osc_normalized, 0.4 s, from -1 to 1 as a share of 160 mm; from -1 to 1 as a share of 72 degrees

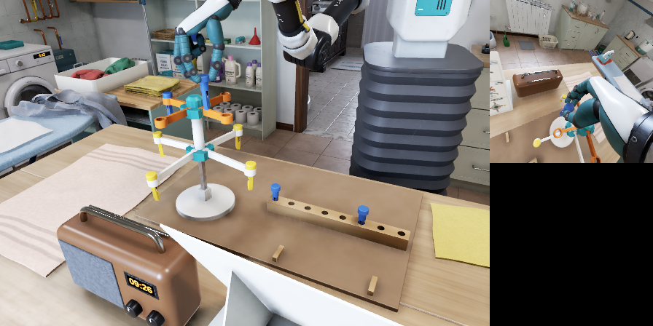R 595 -481 366, 19 10 -98, 48 -88 0, 14, tips 15 32 124, 24 60 126, 6 62 125, -10 42 56, -22 42 51. Base. Camera 1229 -238 553, -84 -23 -49, -24 97 -4

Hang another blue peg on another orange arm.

[0.037, -0.490, 0.051, -0.009, -0.003, -0.163, 1.00, 0.000, 0.000, 0.000, 0.000, 0.000, 0.000, 0.000, 0.000, 0.000, 0.000, 0.000, 0.000, 0.000, 0.000, 0.000, 0.000, 0.000, 0.000]
